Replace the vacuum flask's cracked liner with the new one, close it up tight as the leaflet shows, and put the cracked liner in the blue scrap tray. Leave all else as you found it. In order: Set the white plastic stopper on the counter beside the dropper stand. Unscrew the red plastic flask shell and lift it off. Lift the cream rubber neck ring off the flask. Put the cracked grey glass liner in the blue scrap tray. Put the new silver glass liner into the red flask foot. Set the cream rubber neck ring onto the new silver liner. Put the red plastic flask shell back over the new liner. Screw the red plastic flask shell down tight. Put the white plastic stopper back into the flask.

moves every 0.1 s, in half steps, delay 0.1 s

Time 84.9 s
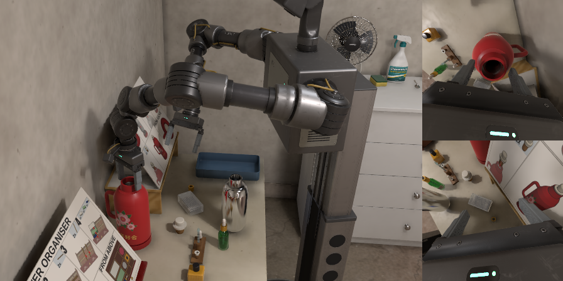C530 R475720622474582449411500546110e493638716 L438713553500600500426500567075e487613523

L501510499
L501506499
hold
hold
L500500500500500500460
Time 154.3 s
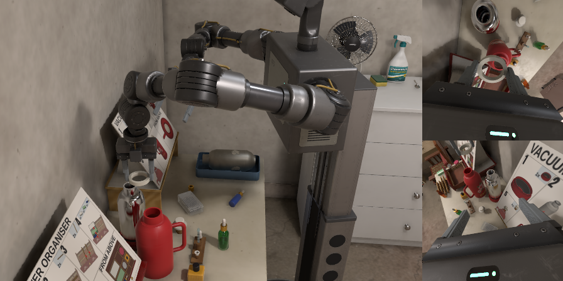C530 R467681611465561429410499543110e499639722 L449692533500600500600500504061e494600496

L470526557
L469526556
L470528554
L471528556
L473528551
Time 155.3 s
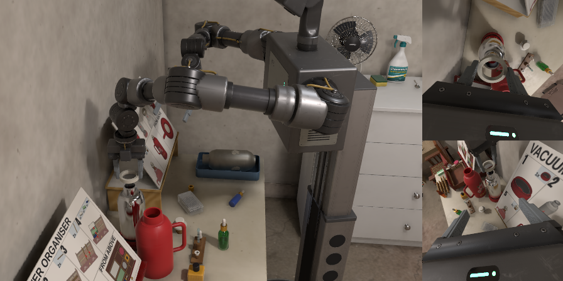C530 R467681611465561429410499543110e499639722 L439708554500600500600500504061e486615521

L500526500
L500514500
hold
L501500501
hold
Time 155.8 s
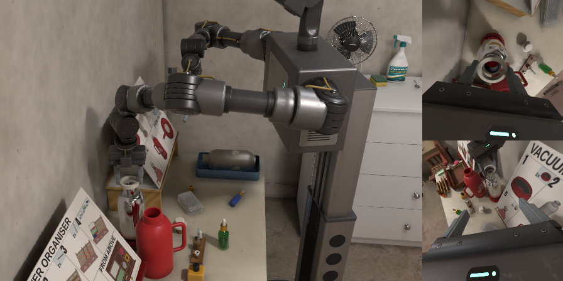C530 R467681611465561429410499543110e499639722 L438712554500600500600500504061e486618521

hold
L500500497
L498504496
L498506496
L500508497
L500508500
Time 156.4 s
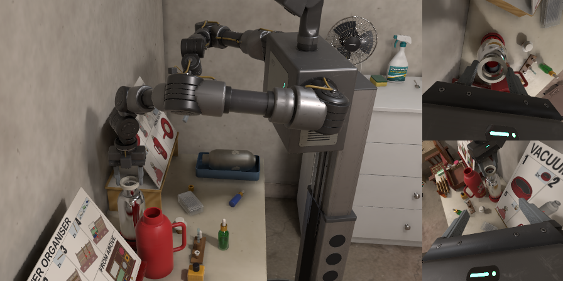C530 R467681611465561429410499543110e499639722 L438712553500600500600500504061e486618521

L500510500
L500510500
L503510500
L503510500
L501510499
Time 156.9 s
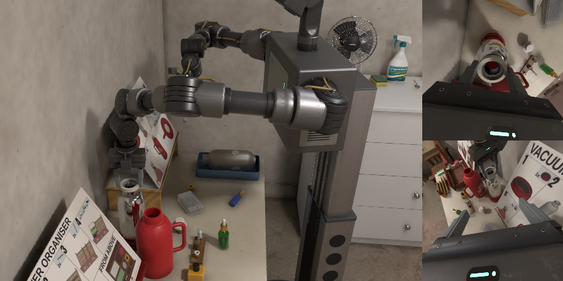C530 R467681611465561429410499543110e499639722 L438714553500600500600500504061e486620521

L499508499e500500506
L499508499
L500508500
L501508499
L501508499
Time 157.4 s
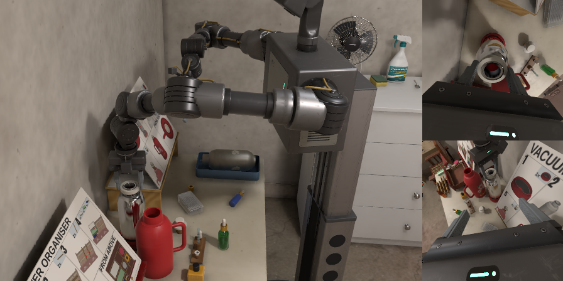C530 R467681611465561429410499543110e499639722 L438717553500600500600500504061e486621521

L500508497
L501510499
L500510500
L500508500
L500506500
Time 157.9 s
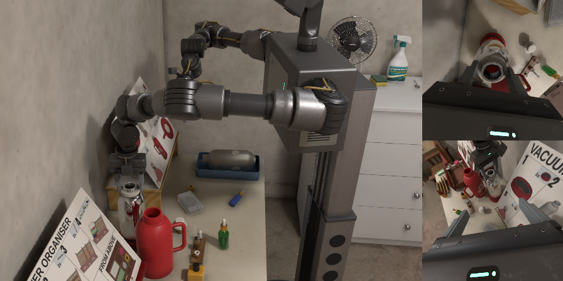C530 R467681611465561429410499543110e499639722 L438719553500600500600500504061e485622521

L501506499
L501506499
L501506499
hold
L500500500
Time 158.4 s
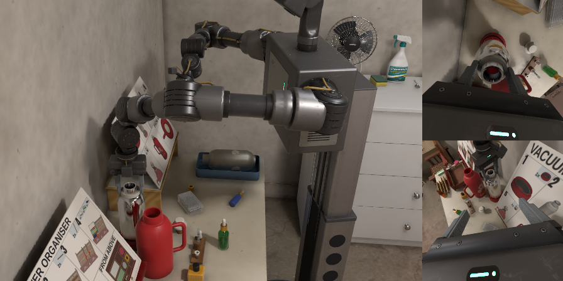C530 R467681611465561429410499543110e499639722 L438720553500600500600500504061e485623522

hold
hold
hold
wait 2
L500500500500500500519
hold
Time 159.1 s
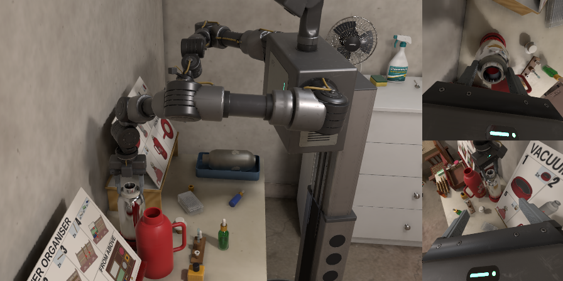C530 R467681611465561429410499543110e499639722 L438720553500600500600500504061e485623522

hold
hold
hold
hold
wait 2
L501492499
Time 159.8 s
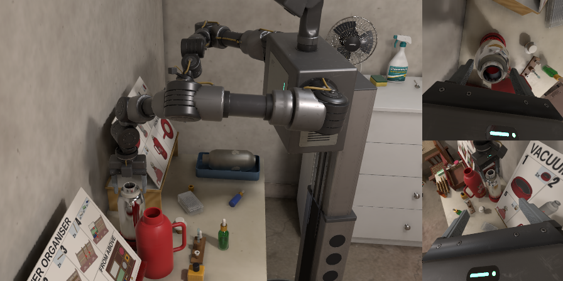C530 R467681611465561429410499543110e499639722 L438720553500600500600500504080e485623522

L501482499
L501470501
L503462503
L501452501
L501446499
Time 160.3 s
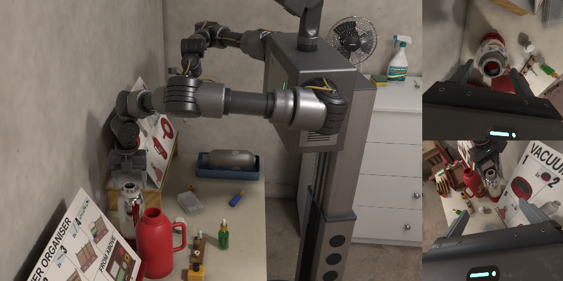C530 R467681611465561429410499543110e499639722 L439714553500600500600500504080e486620521

L507450487
L514460474
L523478461
L529492453
L534502447501500499500
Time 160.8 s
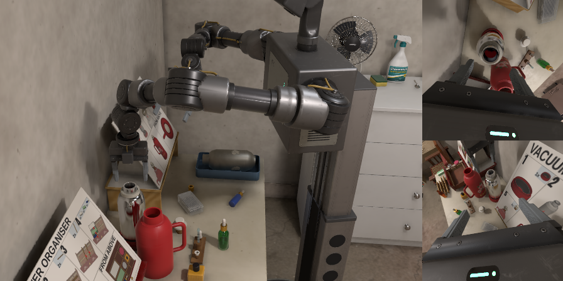C530 R467681611465561429410499543110e499639722 L441705549500600500600500504080e487612515

L536504445
L537504447e516488437
L539504448
L537502450
L539502448
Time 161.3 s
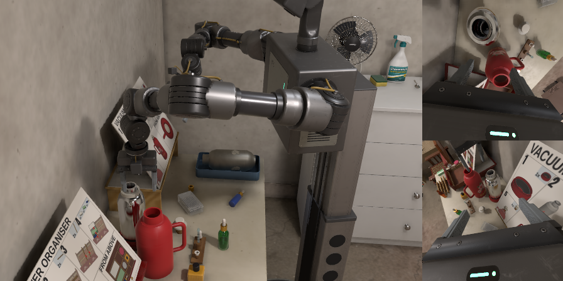C530 R467681611465561429410499543110e499639722 L450706536500600500600500504080e491610499

L537502447
L536504445
L533512451
L529522458
L518534476
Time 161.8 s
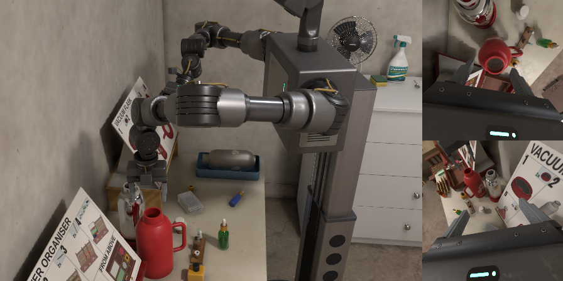C530 R467681611465561429410499543110e499639722 L458708524500600501600500504080e496609486

L505538489
L499532499
L499524501
L499512501
hold
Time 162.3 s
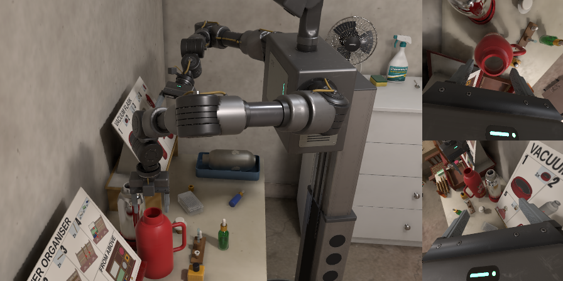C530 R467681611465561429410500543110e499639722 L459715522500600500600500504080e496614483

hold
hold
hold
L503508503500500500496e499498504
L507516504500500500492
L507524504
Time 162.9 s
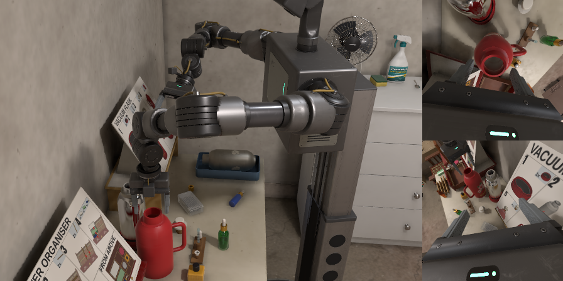C530 R467681611465561429410499543110e499639722 L460716522500600500600500504080e495615483

L504526501
L501524501
L500518500
L500510500
hold
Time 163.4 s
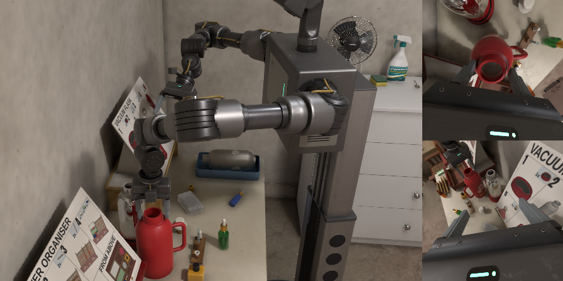C530 R467681611465561429410499543110e499639722 L460721523500600500600500504072e495618484

hold
L500500500500500500460
L500500500500500500460
L500500500500500500460
L500500500500500500490
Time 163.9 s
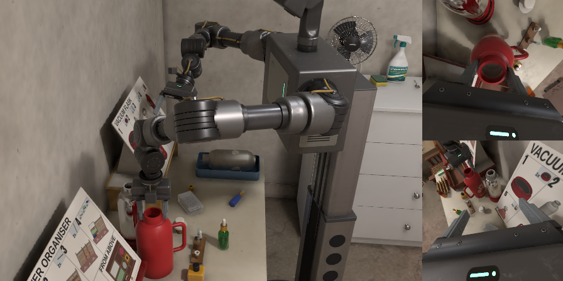C530 R467681611465561429410499543110e499639722 L460722523500600500600500504061e495618484

L500500500500500500490
L500500500500500500490
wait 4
L501490499
L500480500
L499464501
L499456501
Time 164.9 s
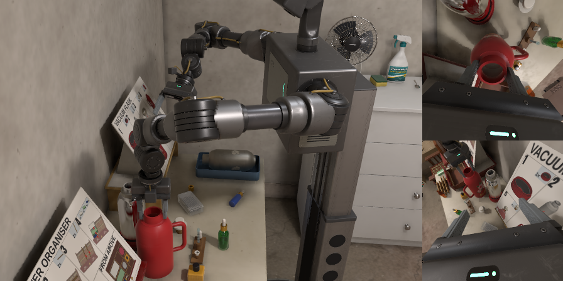C530 R467681611465561429410499543110e499639722 L460720523500600500600500504061e495616484

L499440501
L500432500
L503428500e513446498
L504430498
L504428498
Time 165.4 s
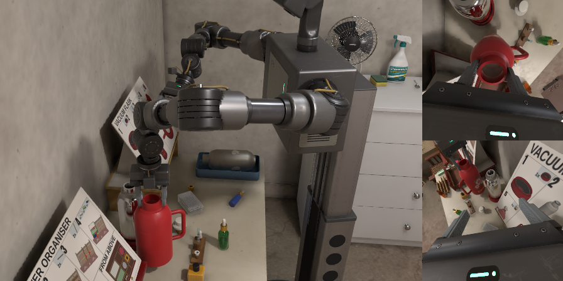C530 R467681611466561429410499543110e499639722 L460705523500600500600500504061e498606483

L503428500499500501500
L501428501499494501500
L500428500500486500500
L503430500500478500500
L501428501500472500500
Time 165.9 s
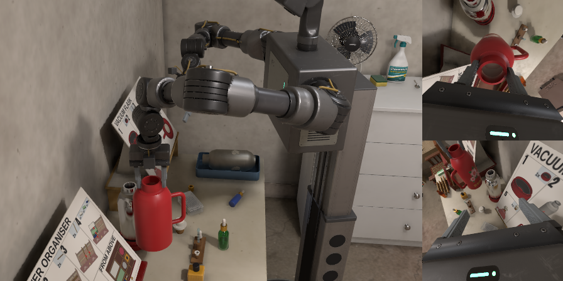C530 R467681611465561429410499543110e499639722 L461689523500600500600500510061e502596482

L501428501500468500500
L500428503500468500500e517458508
L499428504500468500500e520452514
L500428503500470500500e524442521
L500426503500468500500
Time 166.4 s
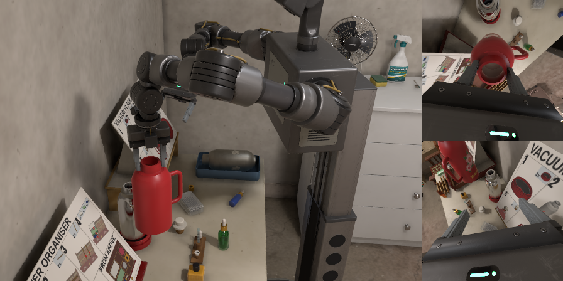C530 R467681611465561429410499543110e499639722 L461674523500600500595500532061e505588483

L499428504500468500500
L496440510500466500500e515460525
L490456513500464500500e511462532
L483474520500462500500
L479488527500462500500
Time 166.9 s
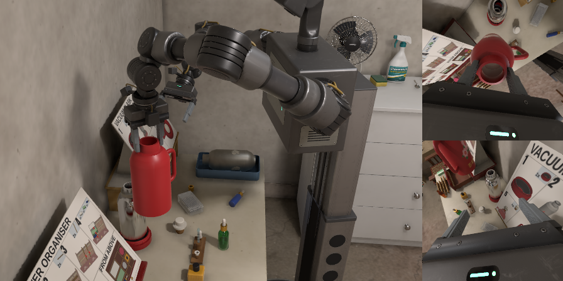C530 R467681611465561429410499543110e499639722 L460659524500600500582500557061e510577488

L477496530500462500500
L477498530500464500500
L477496530500464500500e487498540
L478496532500464500500e491492544
L478496532500462500500
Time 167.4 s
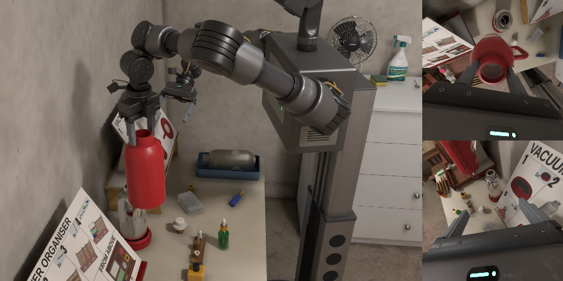C530 R467681611465561429410499543110e499639722 L454658532500600500559500581061e505577499

L478496532501462501500
L478496532501462501500
L477494533500464500500
L477494530500462500500e488502550
L475496534499462501500e491498553
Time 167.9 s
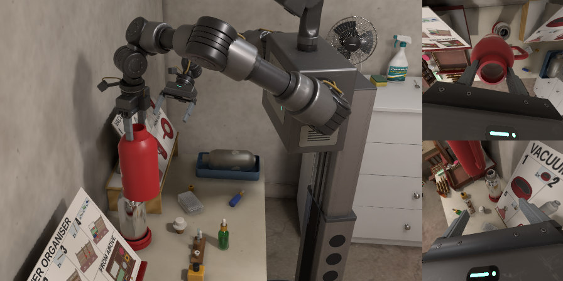C530 R467681611465561429410499543110e499639722 L448657539500600500531500595061e502579508

L478498534499462501500
L480498536500464500500
L478498532501462501500
L478496529501462501500
L478496529500462500500
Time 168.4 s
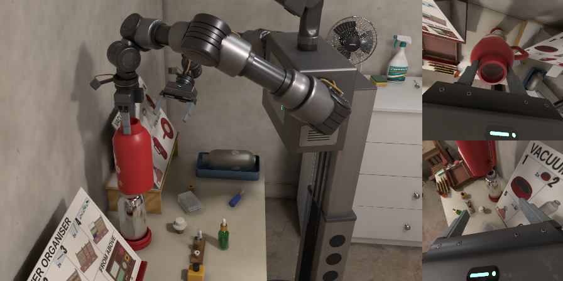C530 R467681611465561429410499543110e499639722 L443656547500600500504500600061e499581517

L481498532500464500500
L484510529500470500500
L489520520500480500500
L495524509500490500500
L499522501
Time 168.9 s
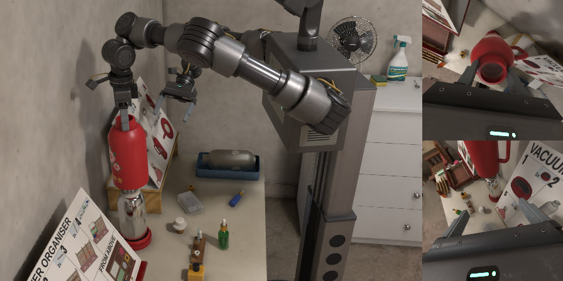C530 R467681611465561429410499543110e499639722 L439658553500600500477500597061e496586527

L500514497
hold
hold
hold
hold
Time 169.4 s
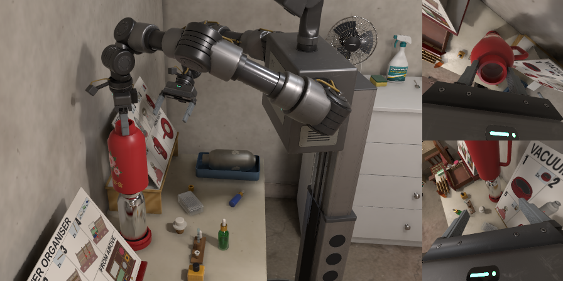C530 R467681611465561429410499543110e499639722 L438661553500600500476500597061e495588526

hold
L500500500
L500504497
L499508499
L499510499500498500500
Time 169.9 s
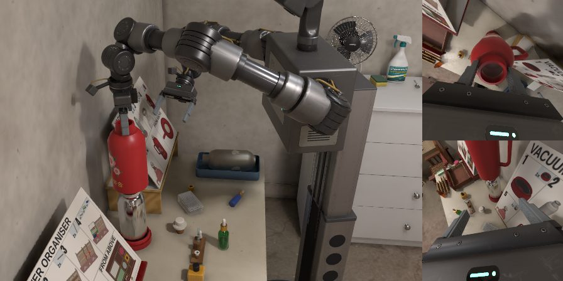C530 R467681611465561429410499543110e499639722 L438662553500600500476500597061e495588526

L499510499
L499512499e500500494
L500512500
L500510500
L503510500
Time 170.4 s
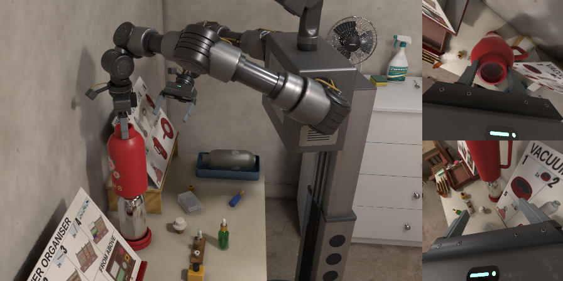C530 R467681611465561429410500543110e499639722 L438665553500600500475500597061e494589525

L501510499
L501512499
L500512500
L501512501
L501510501
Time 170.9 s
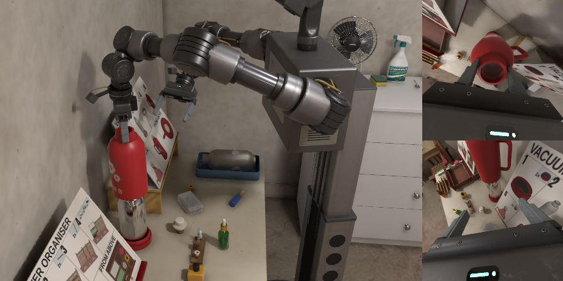C530 R467681611465561429410499543110e499639722 L438668553500600500475500597061e493591524

L500510500
L500512500
L500512500
L501512499
L501512499
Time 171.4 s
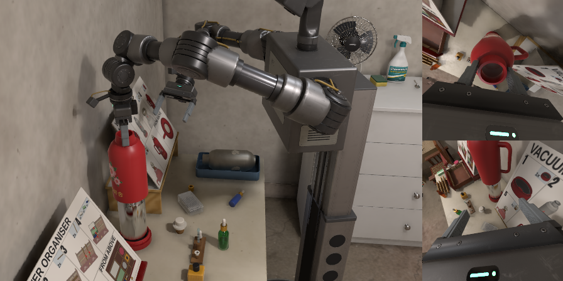C530 R467681611465561429410499543110e499639722 L438671553500600500475500597061e493593524

L501512501
L501512501
L501512501
L501512499
L501510499
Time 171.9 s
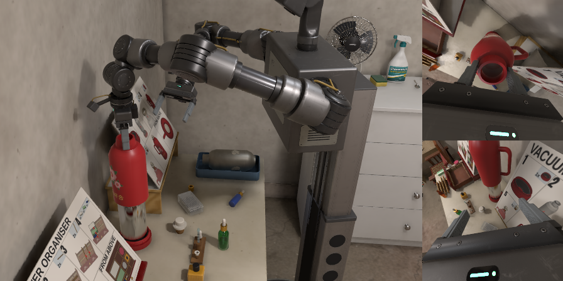C530 R467681611465561429410499543110e499639722 L438674553500600500475500597061e492595523

L501510496
L501510499
L501512499
L500512500
L500512500
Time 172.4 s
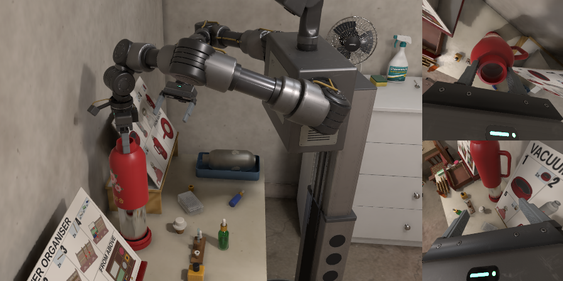C530 R467681611465561429410499543110e499639722 L438678553500600500475500597061e491597522

L500510500
L501510501
L501512501
L501512501
L503512500
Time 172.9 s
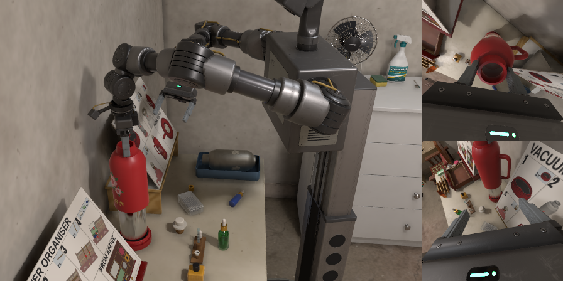C530 R467681611465561429410499543110e499639722 L438680553500600500475500597061e490598522

L503510500
L503510500
L501510501
L501512501
L500512500
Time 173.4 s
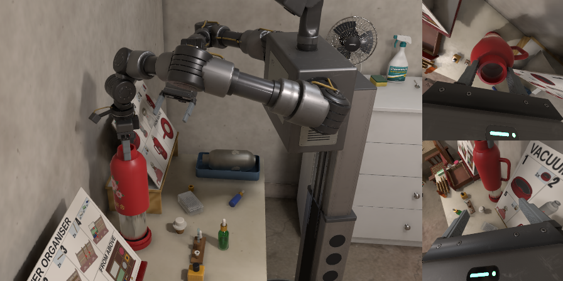C530 R467681611465561429410499543110e499639722 L438684553500600500475500597061e490600521

L499512499
L499510499
L500510500
L501510501
L503510503
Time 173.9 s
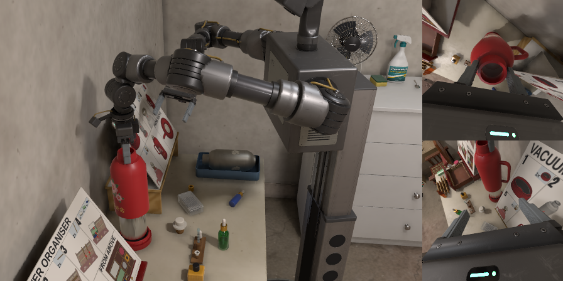C530 R467681611465561429410499543110e499639722 L438687553500600500475500597061e489603521

L503510503
L501510501
L500512500
L499512499
L500512500
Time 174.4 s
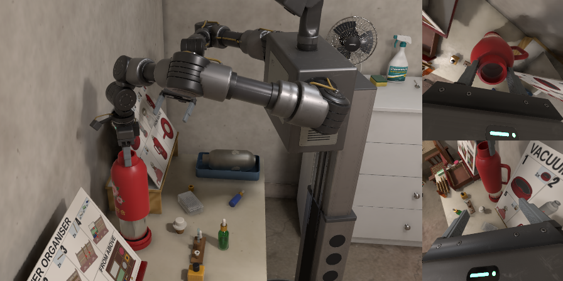C530 R467681611465561429410499543110e499639722 L438690554500600500475500597061e489604521

L500510500
L501510499
L501510499
L501512499
L501512499
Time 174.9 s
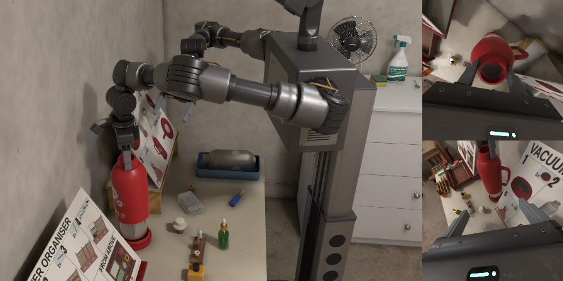C530 R467681611465561429410499543110e499639722 L438693553500600500475500597061e488607520

L501512499
L500510500
L501510501
L500508500
L501510499
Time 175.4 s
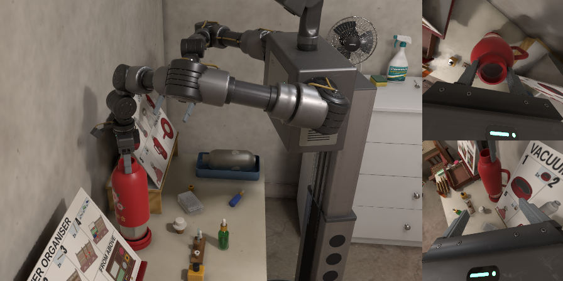C530 R467681611465561429410499543110e499639722 L438696553500600500475500597061e488608520

L501510499
L501512499
L500510500
L500510500
L501508501
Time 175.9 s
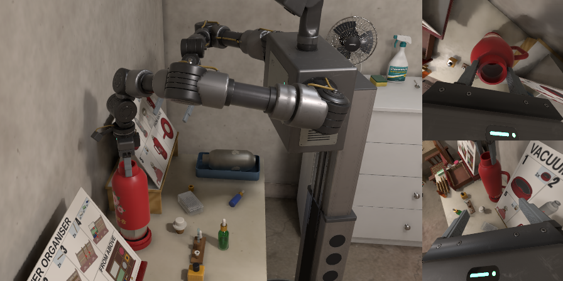C530 R467681611465561429410499543110e499639722 L438699553500600500475500597061e487611520

L501510501
L500510500
L500512500
L501512499
L503512500
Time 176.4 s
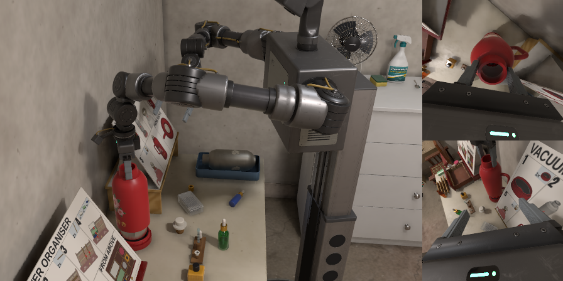C530 R467681611465561429410499543110e499639722 L438701553500600500475500597061e487612520

L503512500
L501512501
L503512500
L503510500
L503510500
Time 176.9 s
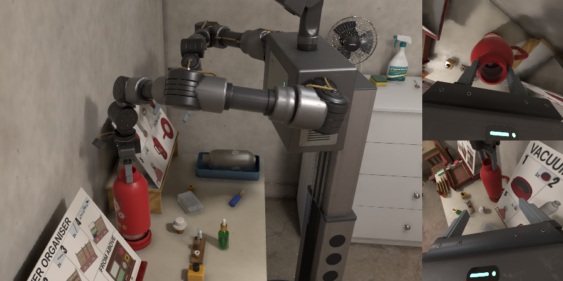C530 R467681611465561429410499543110e499639722 L438705553500600500475500597061e486615520

L501512501
L500512500
L500512500
L500512500
L500514500
